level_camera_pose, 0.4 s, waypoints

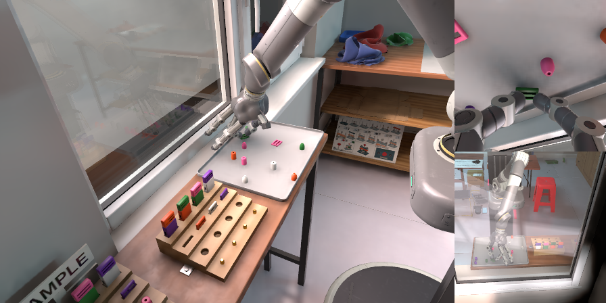R 13 513 870, -20 91 36, -91 -4 -40, 9, tips 0 -19 175, 30 115 165, 0 14 178, -30 115 165. Camera 552, -5 56 83, 100 8 0
R503628467480591536409496460009t500500500i500500500m500500500r500500500

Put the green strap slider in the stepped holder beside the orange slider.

R503618463478592534406490467000t500502499i500501500m500497499
